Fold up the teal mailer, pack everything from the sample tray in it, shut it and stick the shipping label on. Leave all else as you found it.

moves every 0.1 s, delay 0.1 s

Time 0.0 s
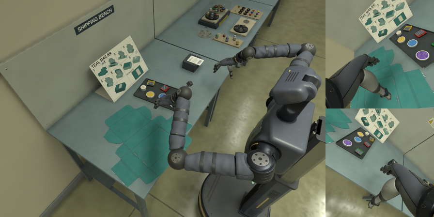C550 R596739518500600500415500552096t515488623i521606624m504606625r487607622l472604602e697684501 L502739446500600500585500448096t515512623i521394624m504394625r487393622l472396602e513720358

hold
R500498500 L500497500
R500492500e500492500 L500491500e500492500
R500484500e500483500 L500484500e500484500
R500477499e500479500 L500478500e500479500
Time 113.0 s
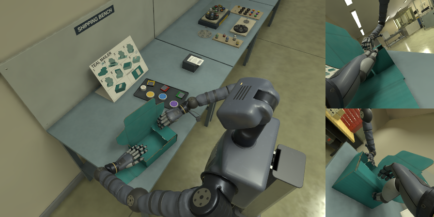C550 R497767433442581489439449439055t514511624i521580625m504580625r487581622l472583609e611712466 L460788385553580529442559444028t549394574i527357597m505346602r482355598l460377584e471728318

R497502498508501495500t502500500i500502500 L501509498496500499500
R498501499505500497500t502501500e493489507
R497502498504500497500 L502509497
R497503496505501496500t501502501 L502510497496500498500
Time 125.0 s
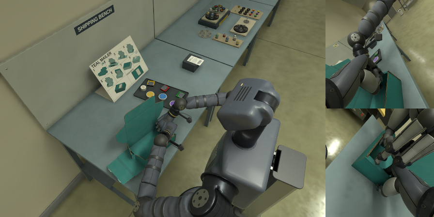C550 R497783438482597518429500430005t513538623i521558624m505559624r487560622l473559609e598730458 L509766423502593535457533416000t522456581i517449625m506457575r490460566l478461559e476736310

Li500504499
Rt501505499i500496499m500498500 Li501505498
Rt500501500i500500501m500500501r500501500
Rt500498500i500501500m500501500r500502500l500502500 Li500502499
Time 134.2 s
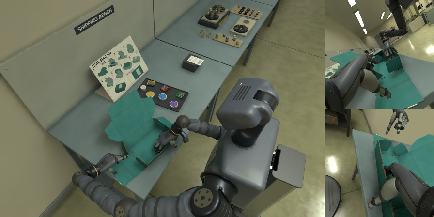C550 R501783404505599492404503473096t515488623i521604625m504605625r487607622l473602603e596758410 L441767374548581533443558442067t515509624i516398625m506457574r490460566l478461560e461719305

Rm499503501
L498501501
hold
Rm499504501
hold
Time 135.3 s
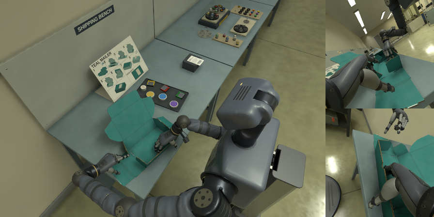C550 R501783404505600491404503473096t515488623i521604625m504605625r487607622l473602603e596758410 L441767374548581533443558442050t556481623i519383619m505449603r490460583l479463565e461719305

Lt489429458m501411487r494406507l477422517
Lt477458474r497437479l484436491
Lt484484491m501486487l496467482
Rm499506500 Lt492495498i501497496m500497496r500491491l502489491
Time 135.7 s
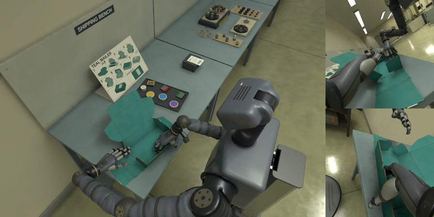C550 R502783404505599491404503473096t515488623i521604625m504605625r487607622l473602603e596758410 L441767374548581533443558442029t560399576i526360601m505348605r483361603l458385592e461719305

Ri500499500m500502500r500496500l499499500 Li501497496r500496496l502495495
R497506501498500494500t500506502i500497501m500499500
R495505500497500492500t500511503i500495502m500497501r500494500l500498501
R494505500496500492500t500514503i500495501m500496501
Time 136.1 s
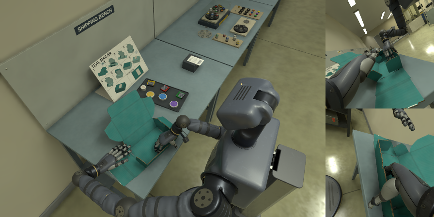C550 R501783404507599490404504473096t515490624i521600626m504603625r487603622l473599605e594758410 L441767374548581533443558442027t555396575i526360601m504347602r482355597l460378585e461719305

R495505500496500492500t500513503i500494501m500496501r500495500l500499501
R495506500496500492500t500509501i500495500m500497500r500495500l499498501
R495506500496499492500t499507501i500496500m500497501r500495500
R496506500496499492500t499505500i500497500l500498501
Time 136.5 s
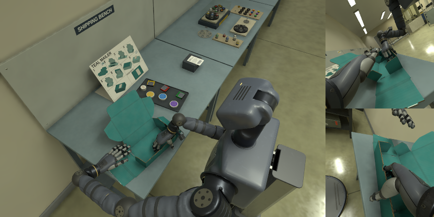C550 R498783404513598484404508473075t516505627i521593627m505596624r488596622l472596606e588758411 L440767374548581533443558442027t555396575i526360601m504347602r482355597l460377585e461719305

R495506499496500492500t499504500i500497500m499499501r500497500l500498501
R495507499496500492500l500498501
R496507499496499492500t500503499i500498499m499501500r500499500l500498501
Rt499504499i500498499r500499501l500498501
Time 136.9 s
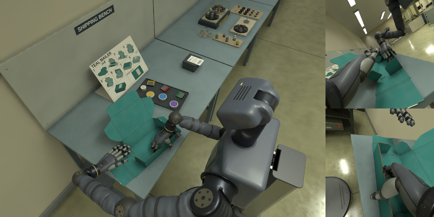C550 R497782404518596479405512472068t517507627i521589627m504591625r487591621l472594607e583758412 L441767374548581533443558442027t555396575i526360601m504347602r482355597l460377585e461719305

Rt498505499i500498500m500501501r500498501l500498501
R499507500498499495500t497506499i500496500m500499501r500496501l500496501
Rt497507499i500495500m500498501
Rt497507499i500495499m500496500
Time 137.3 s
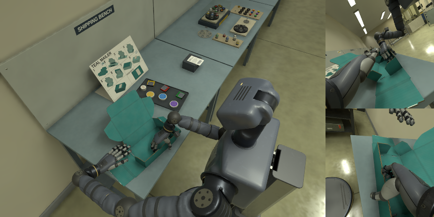C550 R496782403519596478405513473061t518511625i521585626m504589625r487589620l472590609e583758412 L441767374548581533443558442027t555396575i526360601m504347602r482355597l460377585e461719305

Rt497507499i500495499m500494500
Rt497503499i500499499m500495500 L501504506500499500500
Rt497499500i500502500m500498500 L508512520500496500500
Rt497496500i500503500m500501500 L514520533500494500500
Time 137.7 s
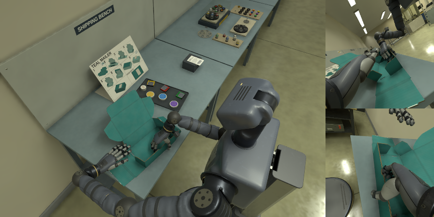C550 R496782403519596478405513473052t519515624i521581625m504584625r487589620l472589609e583758412 L441768376547581534444558441027t555396575i526360601m504347602r482355597l460377585e463721306

Ri500503500 L517522538500494500500
R501507501t497498500 L515522534500494500500
Rt497498500i500502500 L508522519
L501520506
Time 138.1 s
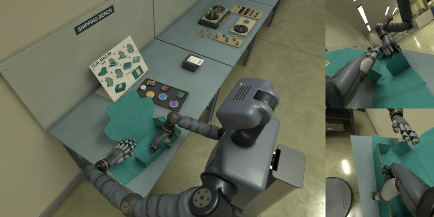C550 R496782403519596478405513473059t518510624i521584625m504585625r487588620l472589609e583758412 L448778390544581538449558436027t555396575i526360601m504347602r482355597l460377585e467725314

Rt497499500 L498518501
L500514500
Rm500501501 L504508498499502500500
L507504496499503499500
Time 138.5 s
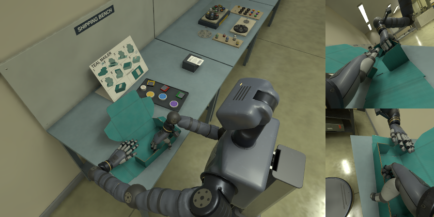C550 R496782403519596478405513472062t518508624i521585625m504585625r487588620l472589609e583758412 L449784390544581538449558436027t555396575i526360601m504347602r482355597l460377585e469725320

Rt497500500 L507502495499503499500l500501501
L507503495499504499500
L507504495499504499500
L508504496499503499500
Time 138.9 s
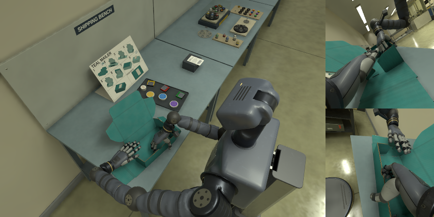C550 R496782403519596478405513473062t518507625i521585625m504585625r487588620l472589609e582758412 L452785388547581535446558439027t555396575i526360601m504347602r482355597l460378585e469726318

L508505495498503498500
L508505495498504498500l501500501
L508505496498504499500
L507506497498503499500
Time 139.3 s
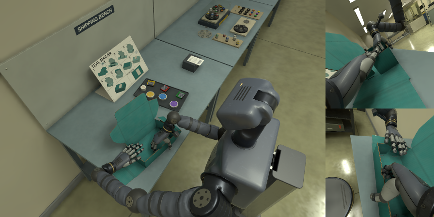C550 R496782403520596478405513472063t518507625i521585625m504585625r487588620l472589609e582758412 L456786385550581531444558441027t555396575i526360601m504347602r482355597l460376584e470728316

L503508498498502498500
L501509500498502498500l499502503
hold
Lt501500500l497503504
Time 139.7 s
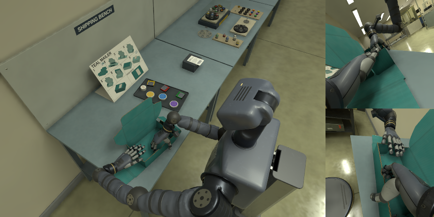C550 R496782403520596478405513473063t517507625i521585625m504585625r487588620l472589609e582758412 L458787385552580530442559443027t555396574i526360601m504347602r482355597l462374581e470727320

hold
Ll496504505
Lt499500500
R502507501499499496500i500501500m500501500r501499501 Lt501501500l496505505
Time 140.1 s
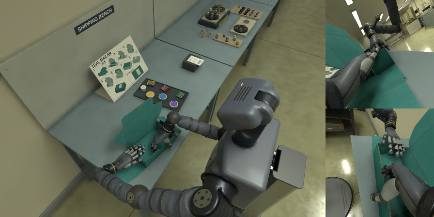C550 R496782403520596478405513472063t517508625i521585625m504585625r487588620l472589609e582758412 L458787385552580530442559444027t555396574i526360601m504347602r482355597l462374581e470727320

R504503501500499498500t498499500i500502500m500502500r501500501l500501500 Ll496505505
R505500501501499499500t498496500i500505500m500505500r501502501l500503499 Ll495505505
R505496501502499500500t499493500i500507500m500507500r500504501l500505498 L500505500t502501501l496506506
R504488500503499502500r500504500l500504499 Lt503502501
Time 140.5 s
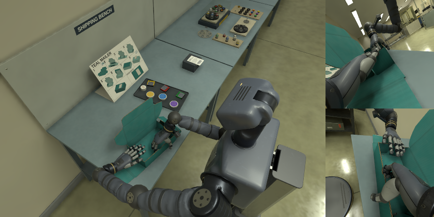C550 R498782403519596481405513472069t515505625i521589625m504589625r488590621l472591608e584758412 L457788385552580530442559444027t556396573i526360601m504347602r482355597l460375583e470727320

R503473499506500505500r500503500l500501500
R502462499508500508500l501500500 Lt500501502l497505506
R502459500507500508500l500501500 Lt498500502l497505506
R503463504505499507500t500505500i500494500m500494500r500494500l500496501 Ll497506506
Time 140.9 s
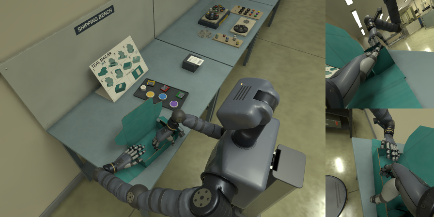C550 R499768403510599490404507473077t515501625i521593625m504593625r488594622l473593608e585758413 L457787385552580530442559444028t557397574i526360601m504347602r482355597l460376584e470727320

R503473513503497506500t500511500i500488500m500488500r500488500l499488501 Lt499500501l498508507
R503483520501495506500t500511500i500488500m500488500r500488500 Lt499500501
R503486522500494507500t500511500i500488500m500488500r500488500l500487500 Ll497504503
R504487521500494508500t500510500i500488500m500488500r500488500l500487500 Ll497502502
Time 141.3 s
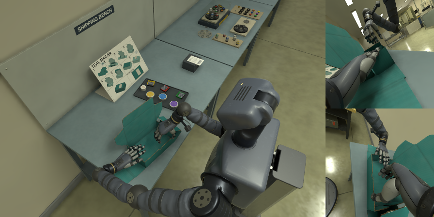C550 R501757409500600495405498468055t515511625i521581625m504581625r488582622l472581609e586756419 L457787385552580530442559444028t557396574i526360601m504347602r482355597l460380587e470727320

R505488521500494507500t500509500i500488500m500488500r500488500l500487500e513494516 Lt498500502
R505489523501494507500t500510500i500488500m500488500r500488500l500487500
R506491524501494507500t500510500i500489500m500488500r500488500l500495500
R507493524500495507500t500511500i500495500m500495500r500495500l500496500 Ll498504504
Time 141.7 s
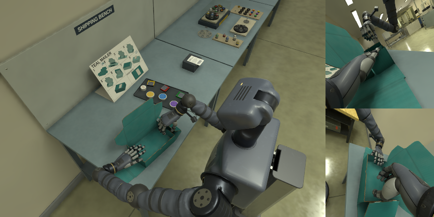C550 R503751419488599496409487459027t515523625i521565626m504565625r488566622l472565609e592754425 L457788385552580530442559444027t556396574i526359601m504347602r482355597l459378585e470726321

R508495524500495507500t500503500r500496500l500498500
R509497525500494507500t501512497i500492498m500496499 Lt501501501l499504504
R509499525500494508500t500504500i500498500m500498500
R509499525501495508500t501513496i500494498m500497499 Ll499503504
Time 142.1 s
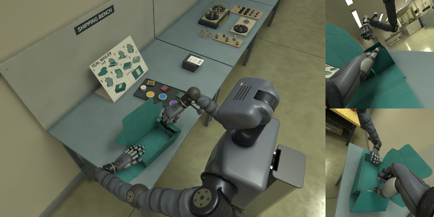C550 R507749429477597494415477452009t516534624i521558625m504560625r488560622l472562609e600752428 L457788385552580530442559444027t556396574i526359601m504347602r482355597l460378586e470726321

R509500524501495507500t499497501i500502501m500501500 Ll498503503
R509500524500494507500t499497501
R509502525500494507500m500501501
R508505525501494507500 Ll498504504
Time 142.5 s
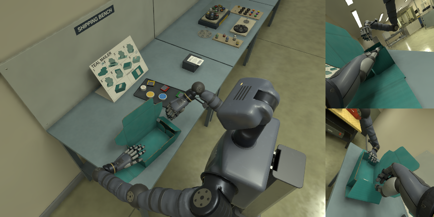C550 R512748439466594493423468445009t515535624i521559625m504560625r488560622l472562609e605750429 L457788385552580530442559444028t556396574i526359601m504347602r482355597l461378586e470726321

R507509524501494507500
R506513523500495507500 Lt499501502
R504516521500495507500
R502517518501495506500 Lt499501502l497504504
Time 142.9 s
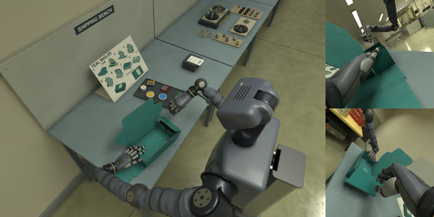C550 R515752449456589490432460438010t515534624i521559626m504560626r488560622l472562609e607749429 L457788385552580530442559443028t556396574i526359601m504347602r482355597l461378586e470726321

R501514514501497503500
R500510510
hold
R499502502 Ll498503504
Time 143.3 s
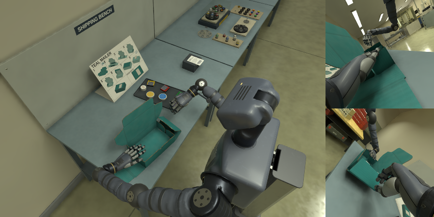C550 R516757455453587489437458435010t515534624i521559626m504560626r488560622l472562609e607749430 L457788385552580530442559444028t556396574i526359601m504347602r482355597l460378586e470726321

hold
Ll498503504
Lt499500501
R498501501 Ll498505506
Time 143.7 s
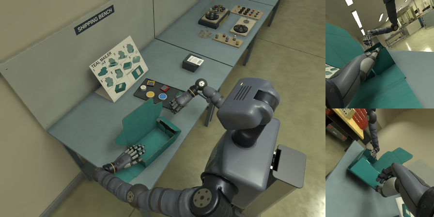C550 R516757455453587489437458435010t515534624i521559626m504560626r488560622l472562609e607749430 L457787385552580531442559444028t556397575i526359601m504347602r482355597l460376584e470726321

R497501501 Ll498506507
R496501502
Ll498507507
Lt499500500
hold
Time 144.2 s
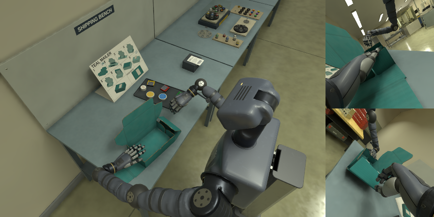C550 R515757455453588489437458435010t515534624i521559626m504560626r488560622l472562609e607749430 L457787385552580531442559444028t556396575i526359601m504347602r482355597l460378586e470726320

Lt499500500l498503503
Rt500502500i500498500m500498500r500498500l500499500
R494505499t500505500i500494500m500494500r500495500l500495500 Lt498499501l498503503
R488510498t500505500r500495500
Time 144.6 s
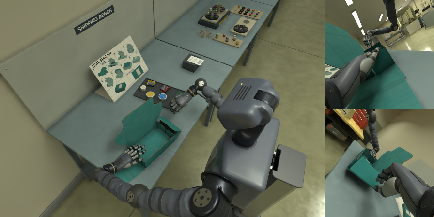C550 R515758455453588489437458435008t515535624i521558626m504559626r488559622l472561609e606749430 L457787385552580530442559444028t555396574i526359601m504347602r482355597l460377585e470726321

R489523497t500505500i500494500m500494500r500494500l500495500e492506491 Lt499500501
R496539496t500505500m500495500r500495500l500495500e497508484
R501546496t500502499i500497499m500498499e502507483 Ll498504504
R502545496t501513496i499491497m501495498e502506485
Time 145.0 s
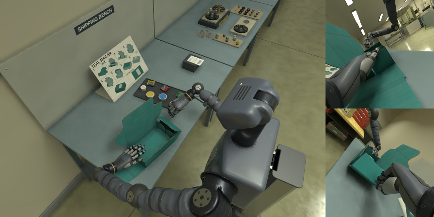C550 R512770453453588489437458435000t515541625i521552626m504551626r488552622l472554609e605752425 L457788385552580530442559444027t555396574i526359600m504347602r482355597l460377585e470726320

R498530495497500502500t502522491i499487495m501494497
R492511491493500506500t502515494i499491496m500496498 Lt500501501
R488500489492500508500t501503499i500496498m500499500
R487498488491500508500t501501500i499497499m500500501
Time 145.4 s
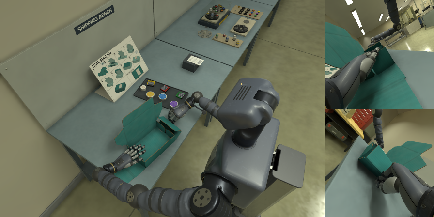C550 R511780450447583483440450438000t514544623i521552626m504549625r488551622l472553609e602754420 L457788385552580530442559444027t555396574i526359600m504347602r482355597l460377585e470727320

R488495489493500507500t501502499i500497499m501500500 Lt499500502
R489492491495500505500t500502499m500500499
R490490492i500497499 Ll499503504
R490491491t500503499 Lt500500501
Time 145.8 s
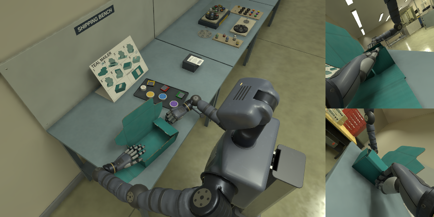C550 R506777445440576476445439444000t515542624i521552626m504549625r488551622l472553609e599756417 L457788385552580530442559443027t555396574i526359600m504347602r482355597l460377585e470727320

R489493490499500501500
R489496490497500502500 Lt501501501
R493496494497500502500t500502499i500498499m500501500r500501500l500501500 Lt496499501l499506506
R498495500t500500499i500500499m500503501e497501496 Lt496499501
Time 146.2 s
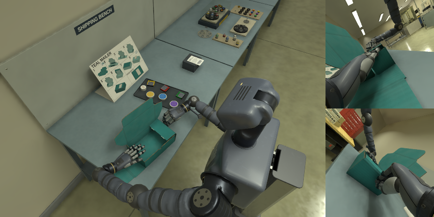C550 R502773441438574474446436445000t515542624i521552626m504549624r488551622l472553609e598756415 L457787385552580530442559444028t556396575i526359600m504347602r482355597l460376584e470727320

R501494503499500501500t500491500i500509500m500509501r500508500l501507500e498500498 Lt498500500
R502494504499500501500t500495501i500506500m500505501r500503500l500504500 Lt498500501
R502495504499500501500t500491501i500510500m500511500r500508500l500509500 Lt501501500
R502495504499500501500t500498500i499505500m500504500r500503500l500504500 Lt502501500
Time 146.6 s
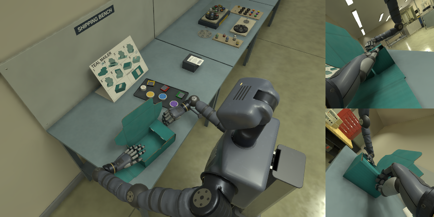C550 R503771441437573473447434446005t514536624i522557625m504556625r488556622l473558609e598756415 L457788385552580530442559444027t553395575i526359600m504347602r482355597l460378585e470726321

R502496503498500501500t501491500i499512500m500510500r500511500l500509500
R501497502498500501500t501498500i500503500m500502500r500503500l500502500
R500497502498500501500t500491500i500507500m500509500r500509500l500509500 Lt502501501
R499497502498500502500t500498500i500499500m500502500r500502500l500502500
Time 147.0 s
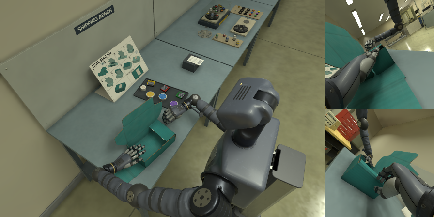C550 R504768442435571471449432448020t515530624i521566625m504564625r488564622l473566609e598756416 L457788385552580530442559443028t555396574i526359600m504347602r482355597l460378585e470726321

R499497501t500491500i500507500m500509500r500509500l500509500 Lt500500501
R499498501499500501500t500498500i500501500m500501500r500502500l500502500
R499498501498500501500t500491500i500509500m500509500r500509500l500509500
R499497501498500502500t500499500i500501500m500501500r500501500l500501500 Lt501501501
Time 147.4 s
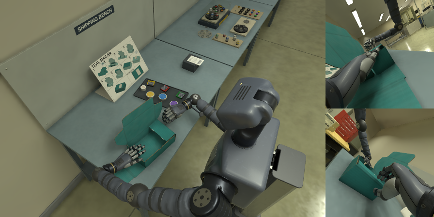C550 R504767443434569470450430449033t515523624i521571625m504571625r487571622l473573609e598756415 L457788385552580530442559443028t556396574i526359600m504347602r482355597l460378585e470726321

R496497497496500504500t500495500i500505500m500505500r500505500l500505500 Ll498503504
R491497492493500507500t500497500
R485498487494500505500 Ll499504504
R482500484499500500500e500501499 Ll499506506
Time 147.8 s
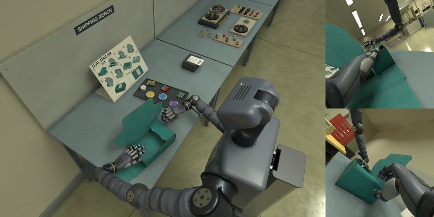C550 R501765440429561465456423455043t515518624i521576625m504576625r487577622l473579609e595757412 L457787385552580530442559444028t557397574i526359600m504347602r482355597l460375583e470726321

R485501486506501496500t500498500i500502500m500502500r500502500l500502500e508498504 Lt499500501
R491502491511502493500i500501500r500501500l500501500
R494503493512502491500t501497500i500503500m500503500r500503500l500503500
R494503494513502490500i500502500r500502500l500502500 Lt499501502
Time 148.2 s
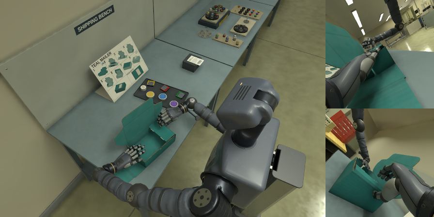C550 R496766435433570473449431448048t514515624i521578625m504578625r487578622l473581609e598756414 L457787385552580530442559443028t557396574i526359600m504347602r482355597l460378585e470726321

R494503495514502491500t501498500i500503500m500502500r500503500l500502500 L501507498t500501501
R495504496514503491500t501499500m500502500l500502500 L502509497t499501501
R496504496514503491500t501499500i500502500m500502500 L503510497496500498500
R496504496515502492500t501499500r500502500l500502500 L504512496t499501502
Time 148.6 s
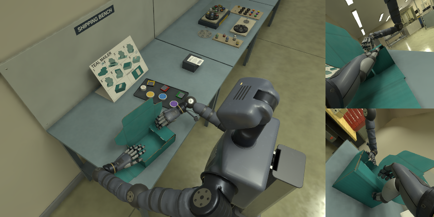C550 R495767433444583492438452438055t514511624i521581625m504581625r487581622l473584609e600755417 L458788385552580530442559443028t555396574i526359600m504347602r482355597l460377585e470726322

R496505497516501491500i500501500m500501500 Lt503502502
R496507497516501490500e494501504 Ll499504505
R496506498512501492500t500501500 Lt503502503
Ll500505506
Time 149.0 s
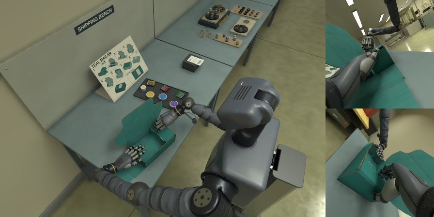C550 R494770433456589513432477431057t515511624i521582625m504582625r487583622l473585609e599755419 L458788385553579530443559444027t555396573i526359600m504347602r482355597l459375582e470726322

Lt500502503
Lt501502503l500506508
Li500498497l500506508
Lt502503503l500508509
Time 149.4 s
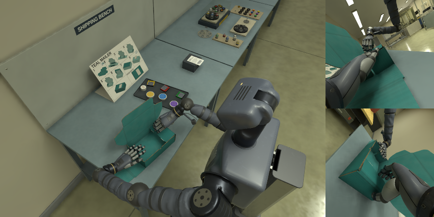C550 R494770433458589515431479430056t515511624i521582625m504582625r487583622l473585609e598755419 L458788385553579530443560444027t555395574i526359600m504347602r482355597l459374581e470726322

Ll501510511
Lt502503502
Lt501502503l500508508
L503512497495501499500t502502503
